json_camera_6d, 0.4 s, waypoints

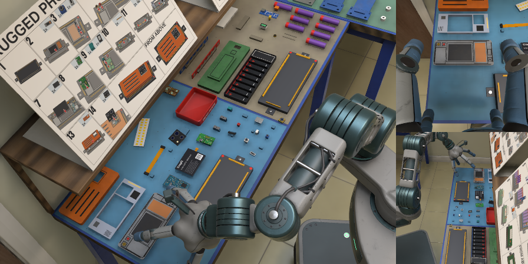R -45 224 1040, -43 26 86, 89 -6 46, 160, tips 0 -93 158, 93 0 158, 0 93 158, -93 0 158. Base. Camera 1061, -8 -58 -81
{"arm": {"position": [-0.045, 0.224, 1.040], "rotation": [-0.170, -0.963, 0.207, 0.885, -0.058, 0.461], "gripper": 0.160, "thumb": [0.000, -0.093, 0.158], "index": [0.093, 0.000, 0.158], "middle": [0.000, 0.093, 0.158], "ring": [-0.093, 0.000, 0.158]}, "base": [0.000, 0.000, 0.000]}

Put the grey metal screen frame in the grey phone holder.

{"arm": {"position": [-0.071, 0.214, 1.044], "rotation": [-0.472, -0.870, 0.141, 0.696, -0.270, 0.665], "gripper": 0.140, "thumb": [0.000, -0.078, 0.157], "index": [0.079, 0.000, 0.157], "middle": [0.000, 0.079, 0.157], "ring": [-0.079, 0.000, 0.157]}, "base": [0.000, 0.000, 0.000]}
